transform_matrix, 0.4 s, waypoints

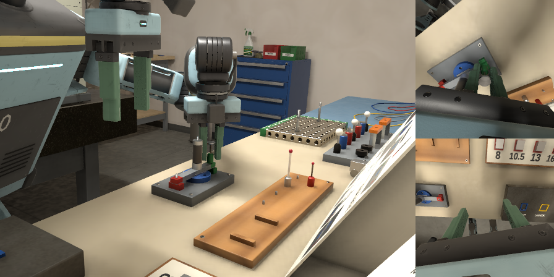R 440 -131 212, 0 0 -100, 0 -100 0, 70. L 468 170 62, 1 0 -100, 86 51 1, 20. Camera 696 -588 310, -29 92 -26, 95 31 4
right matrix: 1.000 -0.004 0.003 0.440 -0.004 -1.000 0.003 -0.131 0.003 -0.003 -1.000 0.212; gripper: 0.070
left matrix: -0.511 0.860 0.008 0.468 0.860 0.511 0.002 0.170 -0.002 0.008 -1.000 0.062; gripper: 0.020

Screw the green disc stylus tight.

left matrix: 0.112 0.994 0.009 0.468 0.994 -0.112 0.004 0.170 0.005 0.008 -1.000 0.062; gripper: 0.017
